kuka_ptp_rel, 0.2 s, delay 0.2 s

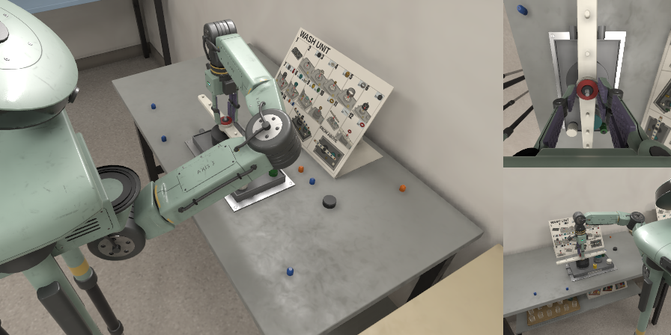R joints 19 112 -78 100 -66 97 -5, 612 277 140, 0 0 -100, 100 -1 0, 36. Torso joints 616. Base. Camera 214 -572 824, 36 63 -69, 87 -50 0

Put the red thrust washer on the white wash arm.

GRIP(49.9)
